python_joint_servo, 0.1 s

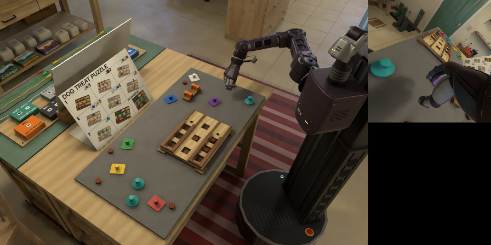R joints 104 117 -113 113 111 -60 -57, 263 -399 77, 0 0 -100, 71 71 1, 43, tips 12 12 104, 20 67 105, 5 67 105, -8 34 55, -18 33 50. Torso joints 631. Base. Camera 759 761 1120, -14 -67 -73, -98 21 0
arm.servo_j([1.813, 2.047, -1.972, 1.976, 1.941, -1.047, -0.997])
arm.gripper.move(0.043)
arm.move_thumb(0.012, 0.012, 0.104)
arm.move_index(0.020, 0.067, 0.105)
arm.move_middle(0.005, 0.067, 0.105)
arm.move_ring(-0.008, 0.034, 0.055)
arm.move_little(-0.018, 0.033, 0.050)
torso.move(0.631)
base.move(0.000, 0.000, 0.000)

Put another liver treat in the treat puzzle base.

arm.servo_j([1.816, 2.089, -1.964, 1.798, 2.016, -1.152, -1.208])
arm.gripper.move(0.042)
arm.move_index(0.020, 0.066, 0.106)
arm.move_little(-0.017, 0.033, 0.049)
